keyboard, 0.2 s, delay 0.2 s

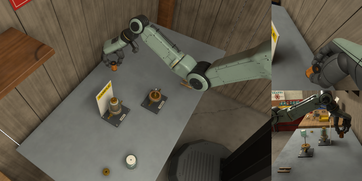R -113 814 736, -1 100 0, -100 -1 3, 21, tips 20 36 148, 31 77 150, 8 76 150, -13 52 67. Camera 974, 0 82 57, 100 0 0

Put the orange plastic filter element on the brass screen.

> d33 r11 s8 e3 x15
